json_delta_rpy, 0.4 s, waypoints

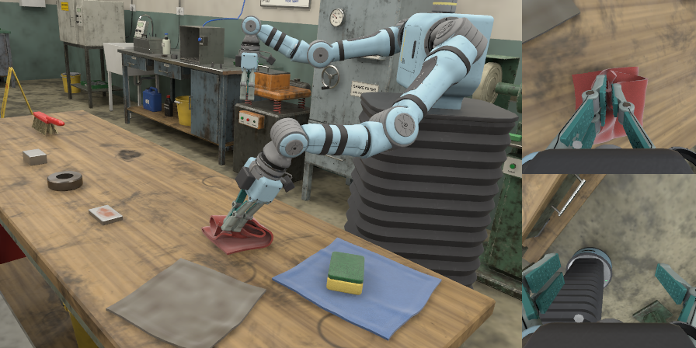R 552 -212 208, 0 0 -100, 0 -100 0, 120. L 537 443 55, 46 -13 -88, 44 -82 36, 7. Camera 462 1321 484, 2 -94 -34, -100 -4 5

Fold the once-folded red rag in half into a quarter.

{"right": {"position": {"x": 0.2, "y": 0.3, "z": -0.2}}, "left": {"position": {"x": -0.3, "y": 18.9, "z": -17.0}, "rotation": {"roll": 2.6, "pitch": -0.6, "yaw": 0.8}, "grip": 0.04}}
